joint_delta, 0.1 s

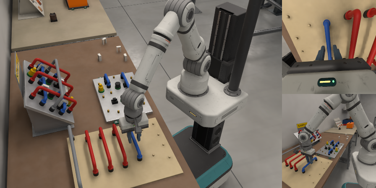R joints -14 27 109 0 44 -56, 543 121 44, 0 0 -100, 94 -35 0, 27. Torso joints 453. Base. Camera 1025 784 978, -47 -60 -64, -79 62 0

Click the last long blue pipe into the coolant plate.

R500500499500501500473 B500500500
